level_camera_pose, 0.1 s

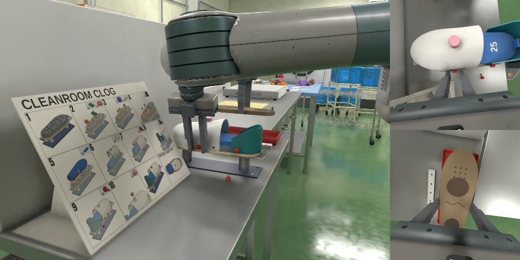R 209 214 1289, 0 100 0, 40 0 92, 93. L 11 261 876, 10 95 28, 95 0 -32, 28. Base. Camera 339, 0 23 97, 100 -1 0
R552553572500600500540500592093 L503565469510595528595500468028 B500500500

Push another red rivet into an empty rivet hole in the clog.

R552553572500600500540500592083 L502564468
